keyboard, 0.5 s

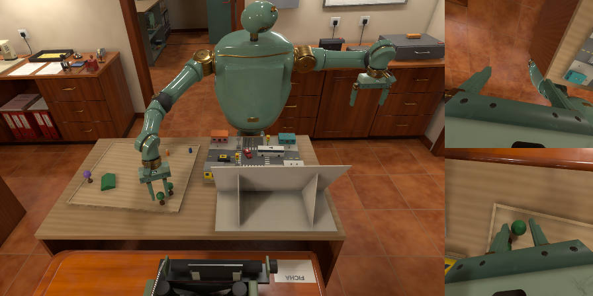R -268 757 712, 9 95 -30, -95 0 -30, 42. L 582 570 1029, 0 100 0, -100 0 2, 110. Base. Camera 812, -3 61 79, 100 4 0

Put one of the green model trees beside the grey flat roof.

R> f1 x22
